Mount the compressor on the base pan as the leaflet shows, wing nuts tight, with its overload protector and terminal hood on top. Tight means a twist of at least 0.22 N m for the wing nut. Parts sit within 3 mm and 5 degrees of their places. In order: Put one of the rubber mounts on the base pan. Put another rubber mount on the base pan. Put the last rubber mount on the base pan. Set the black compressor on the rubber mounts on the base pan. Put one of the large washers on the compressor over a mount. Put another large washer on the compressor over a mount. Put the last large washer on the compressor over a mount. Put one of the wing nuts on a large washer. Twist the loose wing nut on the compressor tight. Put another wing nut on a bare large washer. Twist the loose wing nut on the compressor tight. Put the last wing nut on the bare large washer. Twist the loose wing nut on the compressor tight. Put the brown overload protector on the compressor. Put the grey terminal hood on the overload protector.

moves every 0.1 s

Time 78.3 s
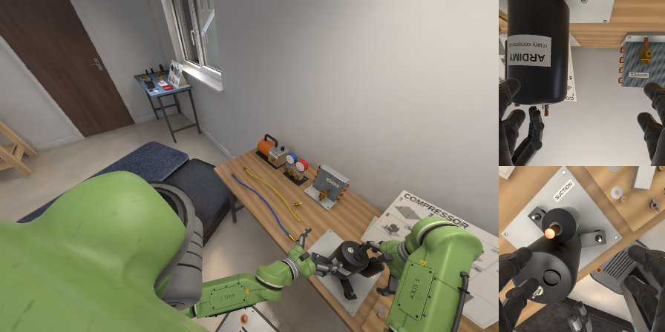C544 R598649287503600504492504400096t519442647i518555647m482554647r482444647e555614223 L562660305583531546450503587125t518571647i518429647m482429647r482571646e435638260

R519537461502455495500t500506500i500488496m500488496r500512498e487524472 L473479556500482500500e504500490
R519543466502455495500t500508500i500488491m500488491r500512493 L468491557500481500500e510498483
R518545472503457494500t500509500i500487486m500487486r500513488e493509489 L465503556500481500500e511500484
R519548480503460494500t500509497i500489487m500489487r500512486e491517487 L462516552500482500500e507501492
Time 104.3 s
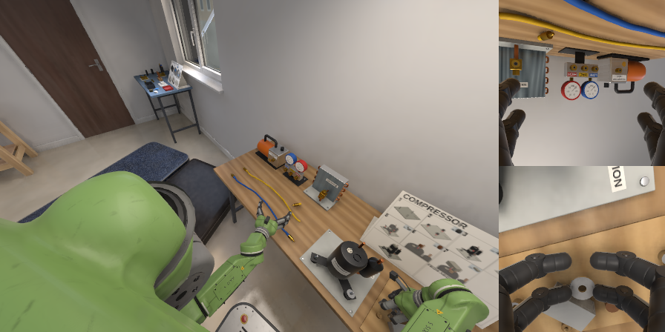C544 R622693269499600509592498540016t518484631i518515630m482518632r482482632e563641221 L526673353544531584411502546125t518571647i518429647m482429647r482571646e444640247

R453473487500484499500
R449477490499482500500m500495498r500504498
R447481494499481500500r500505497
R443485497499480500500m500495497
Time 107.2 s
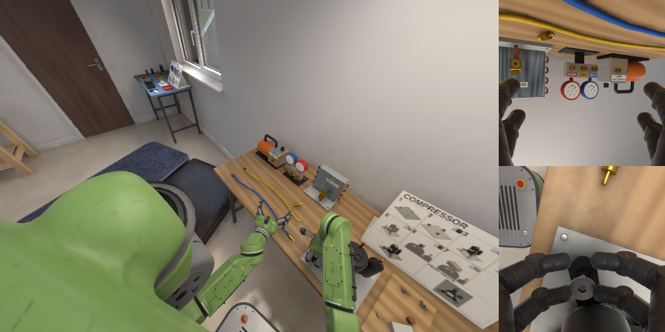C544 R565692312498600502556499583016t518483631i518516630m482518631r482482631e550639237 L526672353544531584411502546125t518571647i518429647m482429647r482571646e444639247

R502501498
R501501497m500485492r500515492
R499500497
R498500497
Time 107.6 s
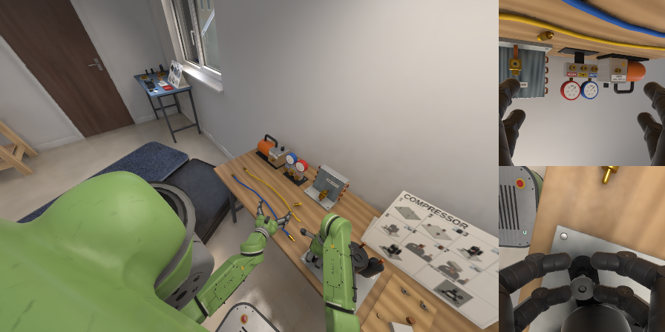C544 R565692311498600502556499583016t518483631i518516630m482518631r482482631e550639236 L526672353544531584411502546125t518571647i518429647m482429647r482571646e444639247

R498500498m500484492r500515492
R498501499m500483491r500515492
R499500500
R500500501r500516491
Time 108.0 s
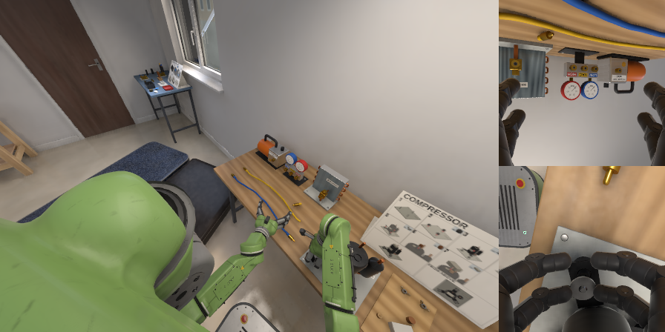C544 R565693311498600502556499583016t518483631i518516630m482519632r482482631e549639237 L526672353544531584411502546125t518571647i518429647m482429647r482571646e444639247

R500501500m500482490
R500502498
hold
Rm500481489r500517491
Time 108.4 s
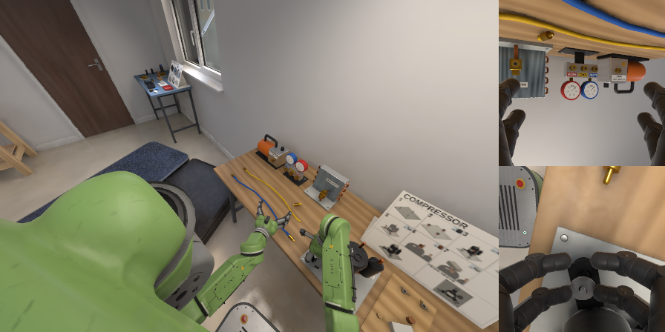C544 R565693311498600502556499583016t518483631i518516630m482518631r482482631e550639237 L526672353544531584411502546125t518571647i518429647m482429647r482571646e444639247

hold
hold
R500506499m500480488r500518490
R500511499
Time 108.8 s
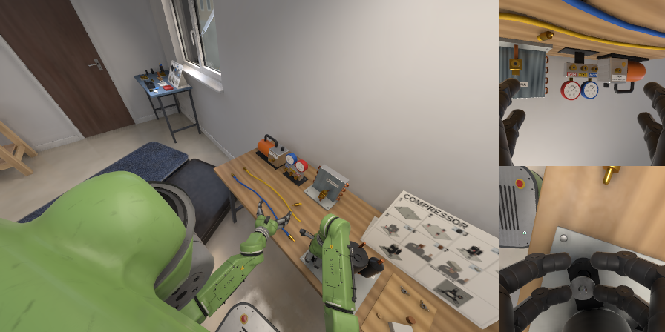C544 R565694311498600502556499583016t518483631i518516630m482518631r482482631e550639237 L526672353544531584411502546125t518571647i518429647m482429647r482571646e444639247

R500508499
hold
Rm500479487r500519489
hold
Rm500498499r500502499
Rt500494506i500507506m500504505r500495505
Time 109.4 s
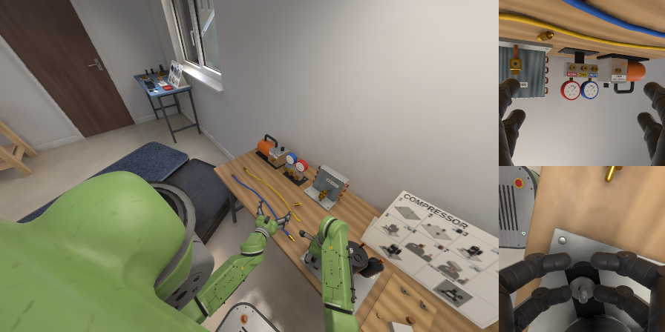C544 R565696311498600502556499583016t518483631i518516630m482518631r482482631e550640236 L526672353544531584411502546125t518571647i518429647m482429647r482571646e444639247

Rt500479515i500524516m500522515r500478515
Rt500457517i500539517m500538517r500462517
Rt500452509i500546510m500545510r500455510
Rt500466501m500532502r500468502
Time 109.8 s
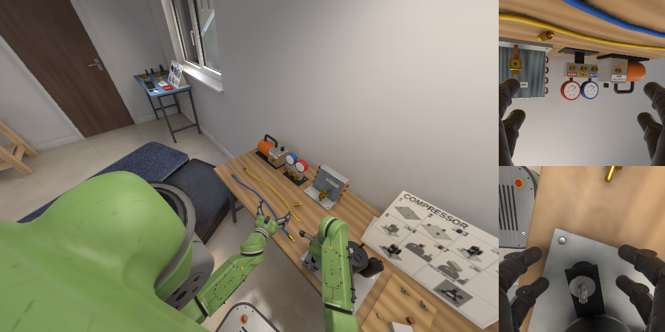C544 R565696311498600502556499583093t518443649i518553649m482553649r482447649e550640236 L526672353544531584411502546125t518571647i518429647m482429647r482571646e444639247

Rt500483498i500521498m500521498r500479498
Rt500494499m500510498r500490498
hold
R500498499t500505499i500498499m500498499r500502499
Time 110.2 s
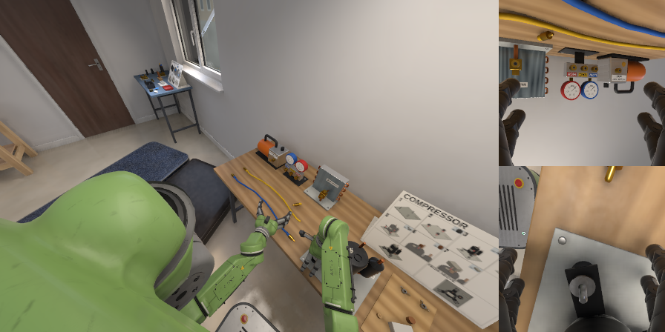C544 R565696311498600502556499583126t518426647i518573647m482573647r482427647e550640236 L526672353544531584411502546125t518571647i518429647m482429647r482571646e444639247

R500490498t500511500i500492500m500492500r500508500
R499481496500498500500t500512500i500489500m500489500r500512500
R494474489500487500500t500510500i500489500m500489500r500511500
R491473478500476499500t500507499i500490499m500490499r500511499
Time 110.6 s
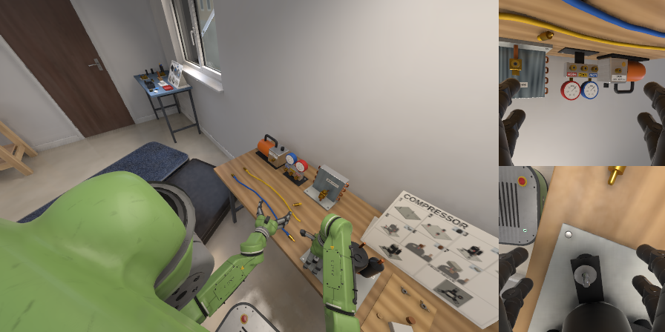C544 R565691310498600503553499584110t518438647i518564647m482564647r482437647e549639235 L526672353544531584411502546125t518571647i518429647m482429647r482571646e444639247

R496484460500469499500i500490499m500490499r500511499
R505498445500468499500t500504500i500489500m500489500r500511500
R514506440500471500500t500506500i500488500m500488500r500513500
R519508441499475500500t500508500i500488500m500487500r500513500
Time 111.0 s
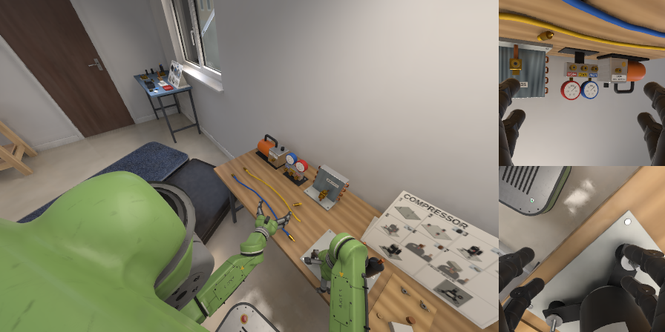C544 R566686289498600503508497600087t518446647i518549647m482549647r482452647e546641217 L526672353545531584411502546125t518571647i518429647m482429647r482571646e445639247

R524509443499477499500t500508500i500488500m500488500r500512500
R527509445499479499500t500508500i500488500m500488500r500512500
R530509448498481499500t500508500i500488500m500488500r500512500
R532508451498483499500t500509500i500488500m500488500r500512500
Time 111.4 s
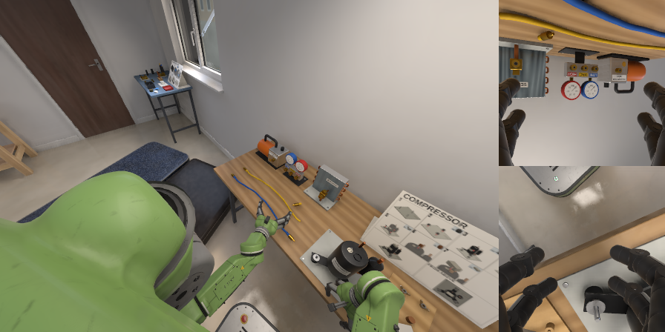C544 R578690266498600502476497597063t518456647i518535647m482535647r482467646e539640201 L526672354544531584411502546125t518571647i518429647m482429647r482571646e444639248

R535507452499484499500t500510500i500488500m500488500r500512500
R538506454499485498500t500512500i500488500m500488500r500512500
R541503458499487498500t500512500i500489500m500489500r500510500
R541501464499489499500t500512500i500495500m500495500r500505500
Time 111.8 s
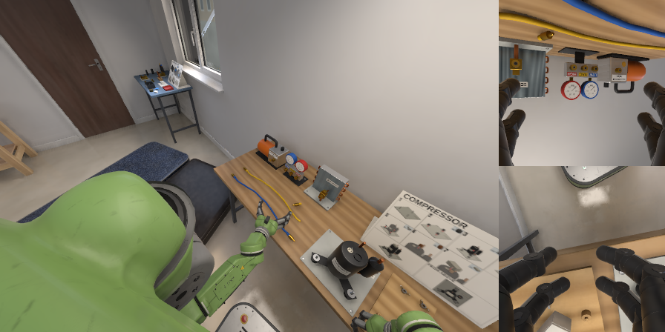C544 R594692247498600502455497589035t518470647i518521647m482521647r482480647e534639200 L526672354544531584411502546125t518571647i518429647m482429647r482571646e445640248

R534501475499492499500t500512500i500496500m500496500r500503500
R523502485498495499500t500502500i500496499m500496499r500504499
R512502493t500509497i500482494m500483494r500517494
Rt500504500i500499500m500499500r500501500
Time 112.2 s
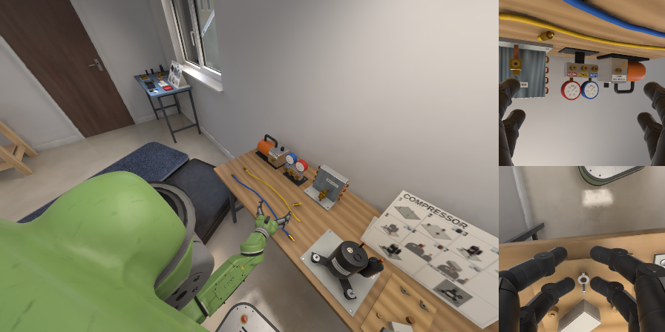C544 R604693239498600501448498586022t518478647i518516646m482516646r482484646e537639204 L526672354544531584411502546125t518571647i518429647m482429647r482571646e444639248

R500499499500500499500t500508498i500493497m500493497r500507497
Rt500513495i500486493m500486493r500513493
Rt500499501i500506502m500506502r500494502
R500501500
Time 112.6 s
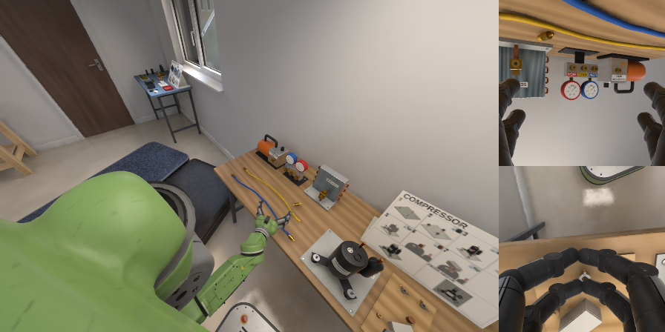C544 R605693239498600501448499585000t518490643i518503641m482506642r482494642e537639204 L526672354544531584411502546125t518571647i518429647m482429647r482571646e445640248

R500508501m500510504
R500515501t500498501
R500515500
R500511500
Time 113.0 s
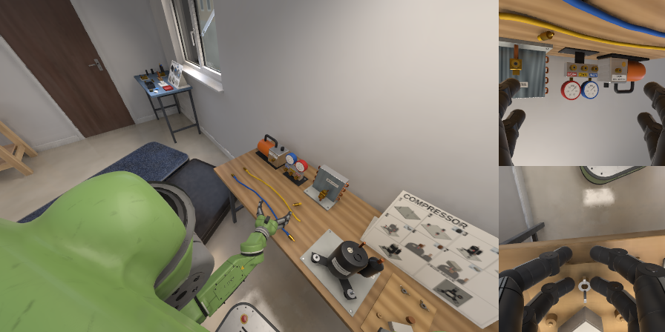C544 R605697240498600501448499585017t518483646i518516647m482516647r482484646e537640204 L526672354544531584411502546125t518571647i518429647m482429647r482571646e444640248

R500506500
hold
hold
hold
Rt500505500i500495500m500495500r500505500
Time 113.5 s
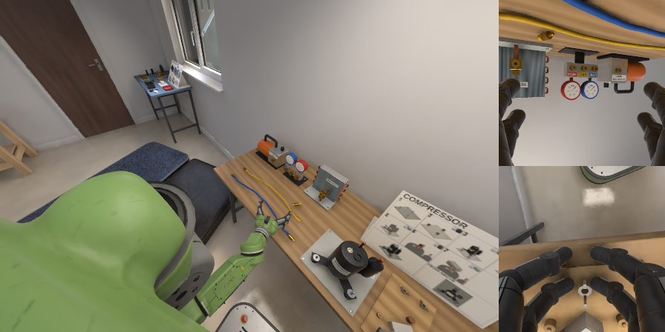C544 R605699240498600501448499585017t518483647i518516647m482516647r482484646e537640204 L526672354544531584411502546125t518571647i518429647m482429647r482571646e444639248

hold
Rt500505500i500495500m500495500
Rt500505500i500495500m500495500r500505500
Rt500505500i500495500m500495500r500505500
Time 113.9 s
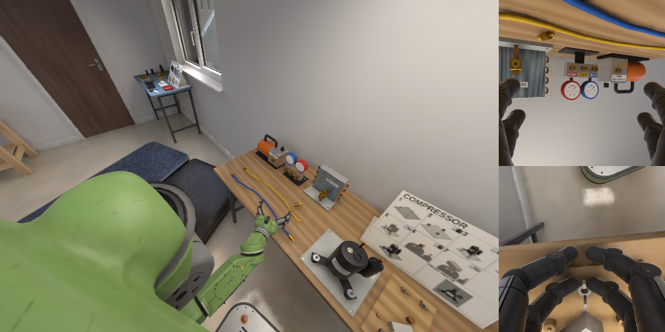C544 R605699240498600501448499585007t518489647i518512647m482512647r482488646e537640204 L526672354544531584411502546125t518571647i518429647m482429647r482571646e444640248

Rt500505500i500495500m500495500r500505500
Rt500505500i500495500m500494500r500505500
Rt500502499i500496498m500495498r500504498
R498495501t500505497i500490495m500489495r500510495
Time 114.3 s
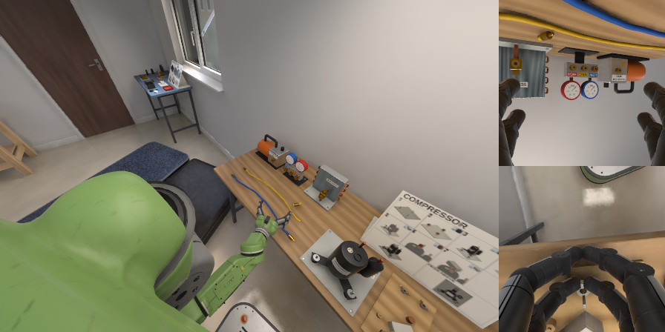C544 R605699240499600501448499585000t518494647i518507647m482508648r482492647e537640204 L526672354544531584411502546125t518571647i518429647m482429647r482571646e444639248

R497486503500499500500t500510494i500484491m500483490r500517491
R492479512500497500500t500512493i500482490m500481489r500519489
R484476527500494500500r500519490e505492499
R479476539500492500500t500511494e509491502 Le500498500
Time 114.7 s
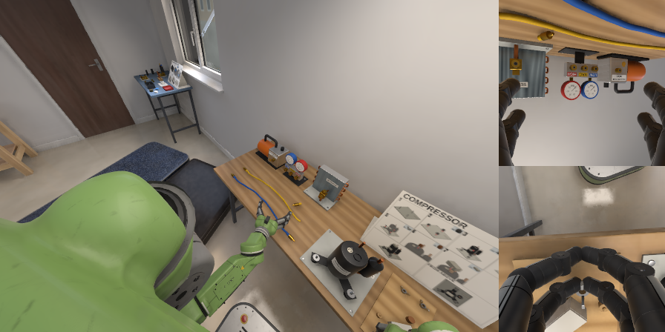C544 R601692246499600501444499583000t518495645i518506646m482507646r482493646e537639204 L526673354544531584411502546125t518571647i518429647m482429647r482571646e444640248

R478479547500490500500
R479484548500490501500
R480489543500490501500
R483495534501492501500
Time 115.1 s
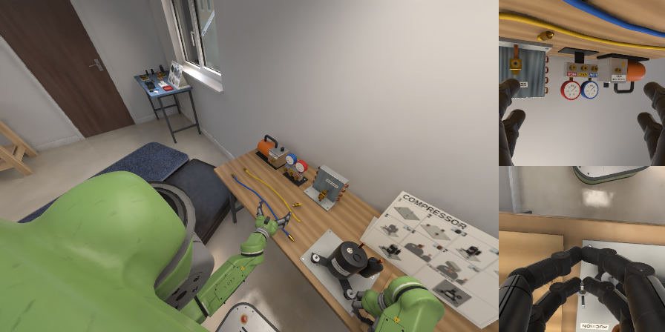C544 R593686263499600499434500575000t518495645i518505646m482507646r482493646e544637208 L526673354544531584411502546125t518571647i518429647m482429647r482571646e445640248

R487502523501494501500
R492504513
R497502505501499500500
hold
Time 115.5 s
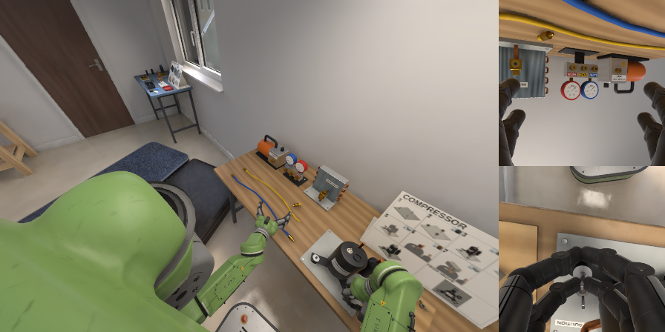C544 R589686272499600499429499570000t518495645i518505646m482507646r482493646e545638211 L526673353544531584411502546125t518571647i518429647m482429647r482571646e444640248

hold
R500502499
R501504499
R501504500
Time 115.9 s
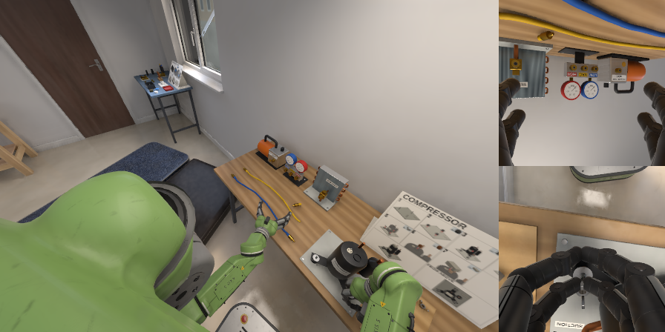C544 R589687272499600500429499570000t518495645i518505646m482507646r482493646e545638211 L526673354544531584411502546125t518571647i518429647m482429647r482571646e444640248

R500503500
R499502500
R498502500
R499502498
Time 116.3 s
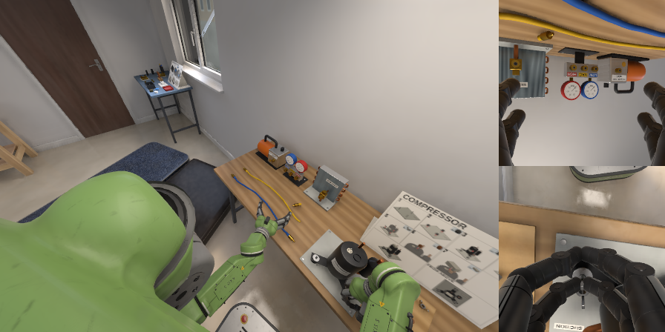C544 R589689272499600500429499570000t518495645i518505646m482507646r482493646e545639211 L526673354544531584411502546125t518571647i518429647m482429647r482571646e444640248

R501501497
R500501499
R498501501
R499501500
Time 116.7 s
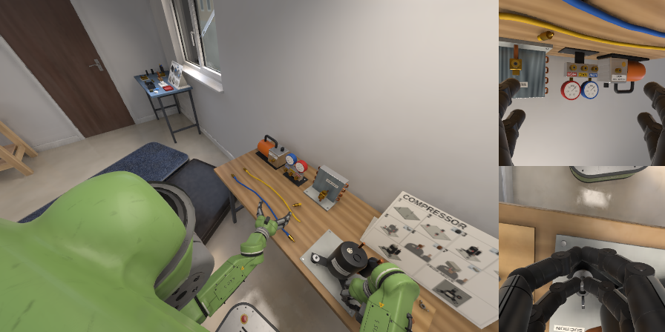C544 R589689272499600500429499570000t518495645i518505646m482507646r482493646e545639210 L526673354544531584411502546125t518571647i518429647m482429647r482571646e444640248

R501501499
R501501500
R500501500
R500501500
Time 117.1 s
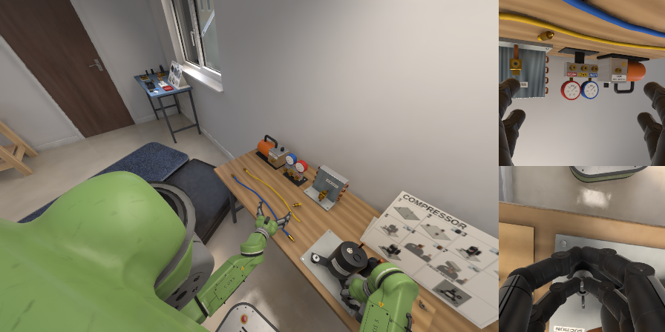C544 R589690272499600500429499570000t518495645i518505646m482507646r482493646e545639210 L526673354544531584411502546125t518571647i518429647m482429647r482571646e444640248

hold
hold
R500503500t500513493i500479488m500478488r500522488
R500506500t500521487i500469479m500468478r500532479
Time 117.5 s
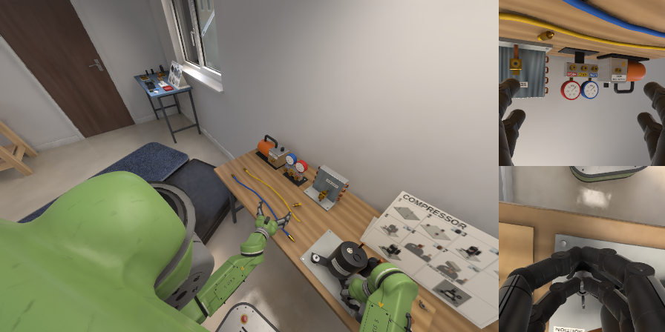C544 R589691272499600500429499570000t518495645i518505645m482507646r482493646e545639211 L526673354544531584411502546125t518571647i518429647m482429647r482571646e445640248

Rt500522486i500467477m500466476r500534477
hold
Rt500522486r500534477
hold
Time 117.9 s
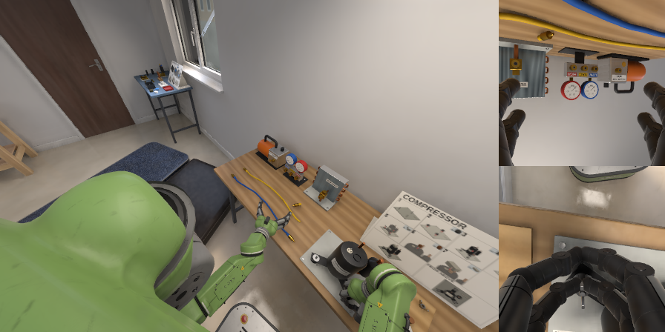C544 R589692272499600500429499570000t518496645i518505645m482506645r482493646e545640210 L526673354544531584411502546125t518571647i518429647m482429647r482571646e445640248

Rt500503498i500487493m500485492r500515492
Rt500486501i500507500m500507500r500494499
Rt500486501i500514504m500514504
Rt500485501m500515504r500494499
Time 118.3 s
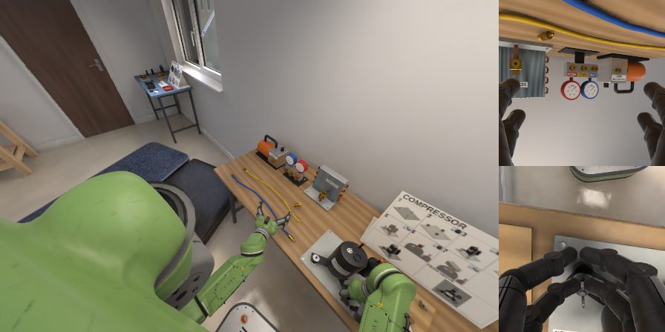C544 R589692272499600500429499570008t518485646i518509645m482511646r482490645e545640210 L526673354544531584411502546125t518571647i518429647m482429647r482571646e445640248

Rt500490501i500515504m500515504r500493499
Ri500515503m500516503r500490501
Ri500516502m500516502r500489502
Ri500516502m500516501
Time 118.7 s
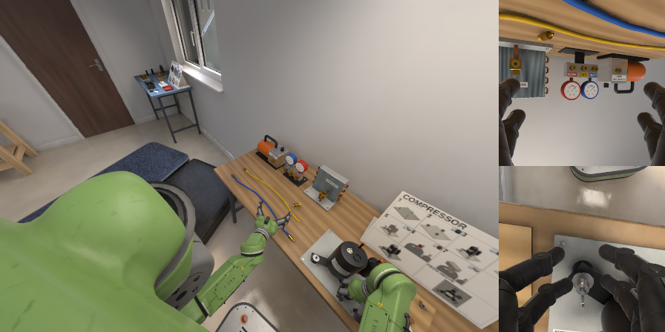C544 R589692272499600500429499570034t518476647i518525650m482528651r482482645e545640210 L526673353544531584411502546125t518571647i518429647m482429647r482571646e444640248

Ri500516501m500516500
Ri500516500m500516500r500498501
Ri500516499m500515499
Ri500516498m500513498
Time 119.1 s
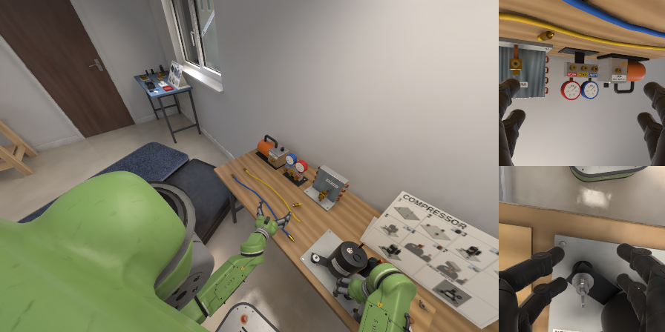C544 R589692272499600500429499570056t518475647i518547651m482550651r482476647e545640210 L526673354544531584411502546125t518571647i518429647m482429647r482571646e444640248

Ri500516497m500511497
R500500499500499500500i500516497m500510497
R504500499500496500500i500516496m500509497
R508500499500493500500i500516495
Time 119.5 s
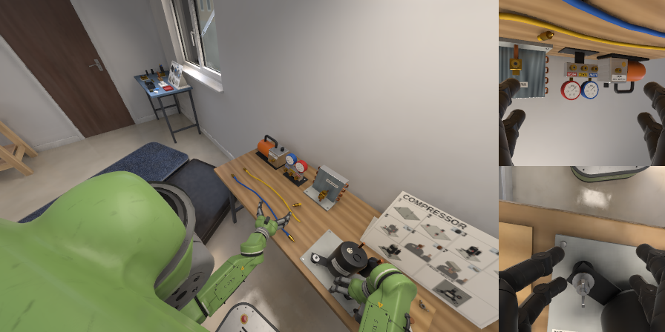C544 R590692272499600500427499568075t518475647i518566648m482562648r482476647e545639211 L526673354544531584411502546125t518571647i518429647m482429647r482571646e445640248

R510500500500492500500i500515494
R510500500500492500500i500515493
R511500499500492500500i500515493
R511500499500492500500i500515492
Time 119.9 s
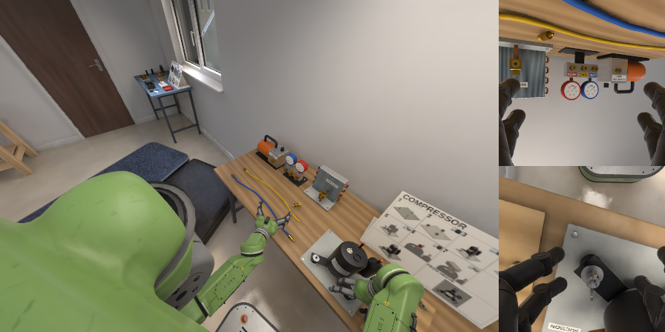C544 R595692272498600500419499559093t518476647i518585641m482565647r482476647e547639213 L526673353544531584411502546125t518571647i518429647m482429647r482571646e444640248

R511500499500492500500i500512492
R511501499500492500500i500511492
R511501499501492499500i500508494
R510501500501491499500
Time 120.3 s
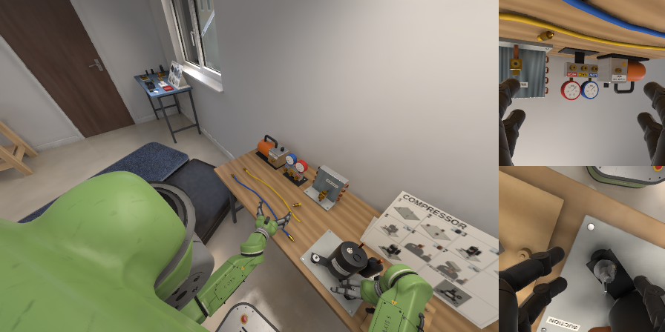C544 R600693272498600500413499549107t518476647i518599632m482565647r482476647e549639215 L526673353544531584411502546125t518571647i518429647m482429647r482571646e444640248

R510500499500491500500i500504498
R510499498500492500500i500503498
R510499498500492500500i500502498
R510499499500493499500i500501499
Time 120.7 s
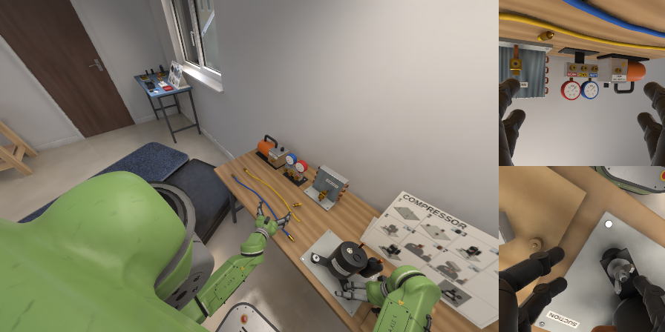C544 R604693272498600500408498538111t518476647i518603629m482565647r482476647e551638216 L526673353544531584411502546125t518571647i518429647m482429647r482571646e444640248

R506500499500496499500
R501500499
hold
R499499500500500500500
hold
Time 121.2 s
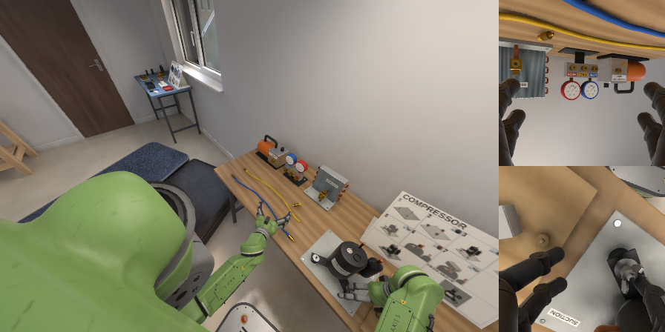C544 R606693272499600500406499534112t518475647i518604628m482565647r482476647e552638217 L526673354544531584411502546125t518571647i518429647m482429647r482571646e444640248

R501499500
R509499500
R517499501
R520499498
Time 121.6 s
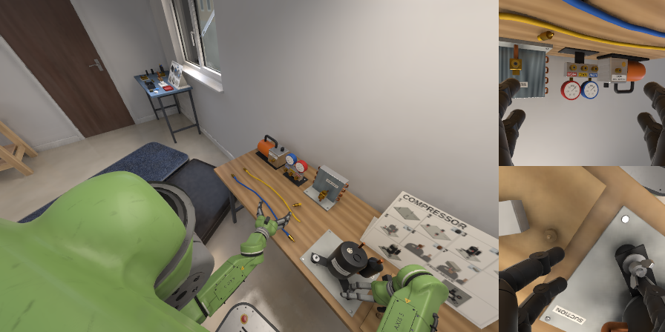C544 R610693273498600500406499533112t518475647i518604628m482567647r482476647e555637219 L526673354544531584411502546125t518571647i518429647m482429647r482571646e445640248

R518499495m500499500
R509499501m500494501
R499499508m500491502
R493499503m500496501
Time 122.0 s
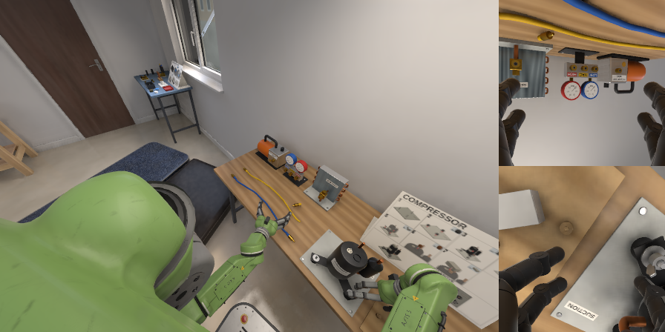C544 R614692273498600500406499534112t518475647i518604628m482565646r482476647e557637221 L526673353544531584411502546125t518571647i518429647m482429647r482571646e444640248

R492498494m500501500
R493499486
R496500483
R496500484m500503499
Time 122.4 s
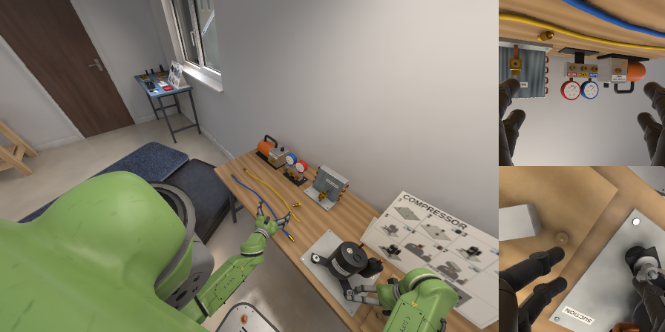C544 R612692269499600500406499534112t518475647i518604628m482563647r482476647e554637217 L526673353544531584411502546125t518571647i518429647m482429647r482571646e444640247

R493501486m500506499
R487502490m500509498
R480502494m500512497
R476502499m500516495
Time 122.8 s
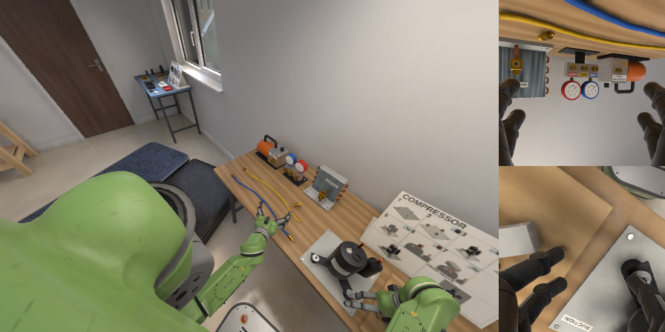C544 R607692266499600500406499535112t518475647i518604628m482559649r482476647e550638214 L526673353544531584411502546125t518571647i518429647m482429647r482571646e444640248

R477502503m500516495
R489501499m500514495
R501500492m500502499
R507500496m500495502
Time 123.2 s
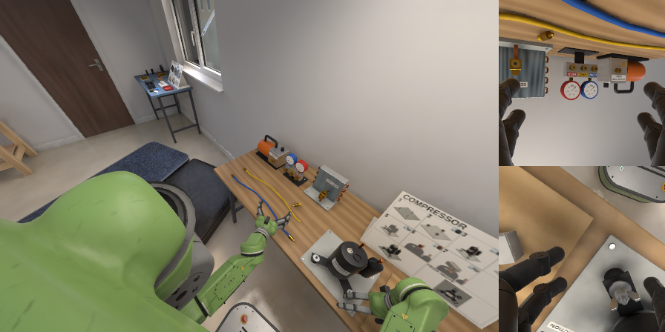C544 R603693264499600500406499534112t518475647i518604628m482575643r482476647e548638211 L527673353544531584411502546125t518571647i518429647m482429647r482571646e445640247

R507499505m500491503
R504499513
R502498517t500501500m500495501
R503498516m500491502
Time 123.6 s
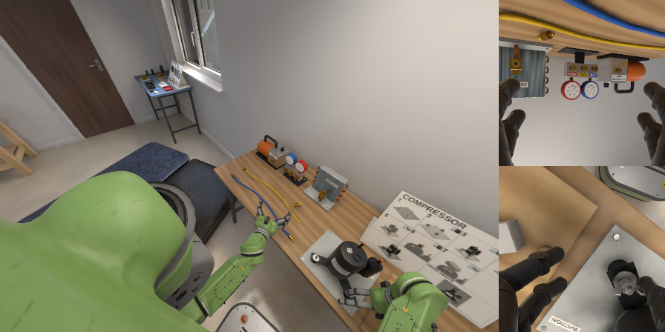C544 R605693268498600500406499533112t518475647i518604628m482570645r482476647e550638215 L526673354544531584411502546125t518571647i518429647m482429647r482571646e444640248

R506499512m500488503
R512499507m500488503
R518499504
R521499499t500499500
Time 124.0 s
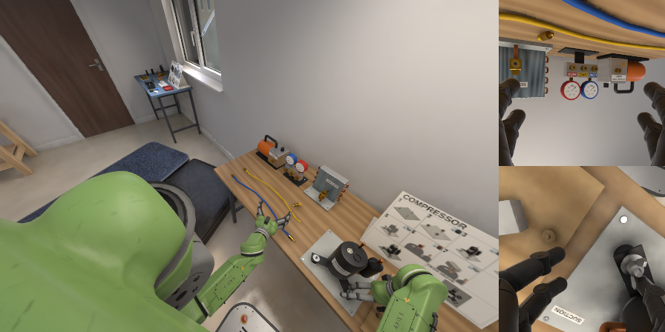C544 R610692273498600499406499533111t518476647i518604628m482564647r482476647e555637219 L527673353544531584411502546125t518571647i518429647m482429647r482571646e445640248

R520499495m500492502
R509500500m500497501
R498500508m500505499
R492500504m500507498
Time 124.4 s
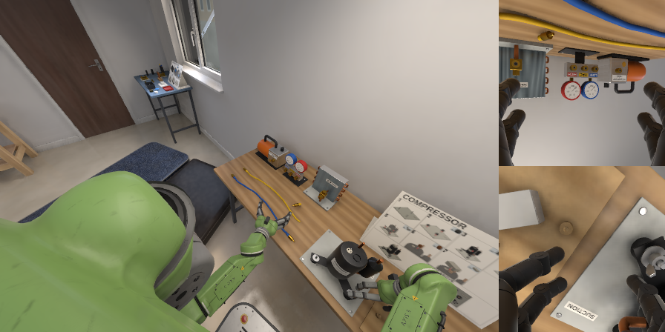C544 R614693273498600500406499533112t518475647i518604628m482558649r482476647e557637221 L526673354544531584411502546125t518571647i518429647m482429647r482571646e444640248

R492499495m500507498
R494499487
R496499483
R496500484
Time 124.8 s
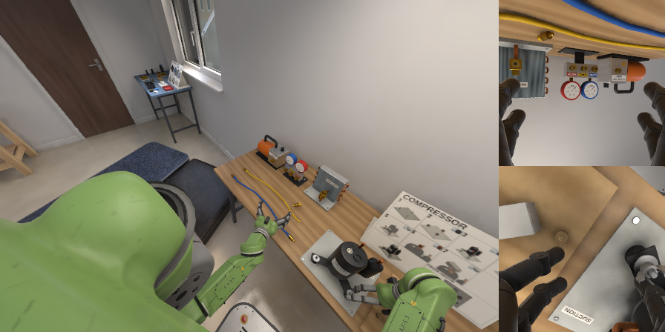C544 R612692270499600500406499534112t518475647i518604628m482564647r482476647e555637218 L526673353544531584411502546125t518571647i518429647m482429647r482571646e444640247

R493501485m500502499
R486501489m500506499
R480501493m500510497
R476502499m500515496
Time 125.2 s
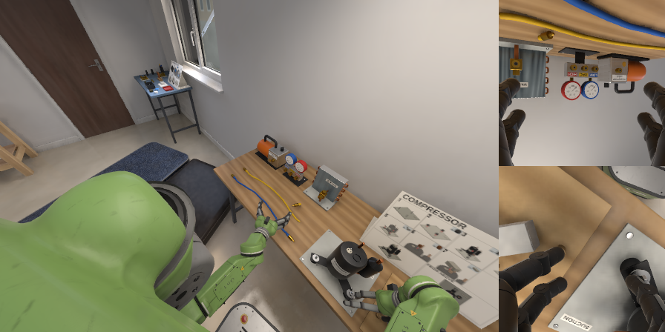C544 R608692266499600500406499535112t518475647i518604628m482557648r482476647e550638214 L526673353544531584411502546125t518571647i518429647m482429647r482571646e444640247

R477503503m500516496
R488501499m500516496
R501500492m500510497
R507500495m500499500
